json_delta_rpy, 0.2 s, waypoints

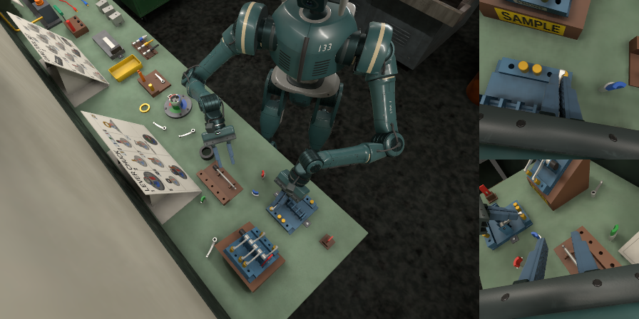R 516 -158 150, 67 47 -58, 57 -82 0, 34. L 577 47 52, 59 -33 -74, -49 -87 0, 4. Base. Camera 888 92 1062, -39 -21 -90, -33 94 -7

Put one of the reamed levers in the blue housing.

{"right": {"position": {"x": 41.7, "y": 3.6, "z": -9.9}, "rotation": {"roll": -0.8, "pitch": 0.4, "yaw": -0.2}}, "left": {"position": {"x": 0.5, "y": -0.1, "z": -1.2}, "rotation": {"roll": 0.0, "pitch": 0.1, "yaw": 0.0}, "grip": 0.00}}
